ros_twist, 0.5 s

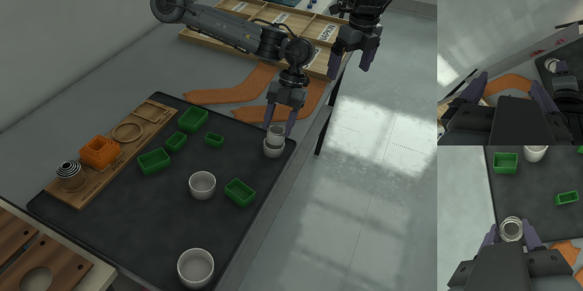R 397 -239 97, 28 -35 -89, -79 -62 0, 51. L 390 -38 231, 0 0 -100, 0 -100 0, 94. Base. Camera 992 -665 744, -65 28 -71, 39 92 0

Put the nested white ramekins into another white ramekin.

right_twist: {linear: {x: -0.003, y: 0.002, z: -0.025}, angular: {x: 0.00, y: 0.00, z: 0.00}}
right_gripper: {position: 0.045}
left_twist: {linear: {x: 0.000, y: 0.000, z: 0.000}, angular: {x: 0.00, y: 0.00, z: 0.00}}
left_gripper: {position: 0.094}
cmd_vel: {linear: {x: 0.000, y: 0.000}, angular: {z: 0.000}}
